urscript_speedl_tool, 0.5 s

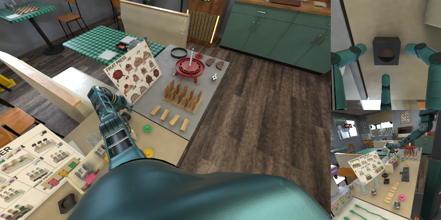R -277 697 457, 0 100 0, -89 0 -46, 80, tips 0 -48 153, 42 24 153, -41 24 153. Base. Head -25 55. Camera 749, 0 82 57, 100 0 0

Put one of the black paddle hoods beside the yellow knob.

speedl(in_tool([0.000, 0.002, 0.035, 0.00, 0.00, 0.00]), a=5)
rq_move(117)
set_thumb([0.000, 0.000, 0.000])
set_index([0.000, 0.000, 0.000])
set_middle([0.000, 0.000, 0.000])
set_base([0.000, 0.000, 0.000])
set_head([0.00, 0.00])
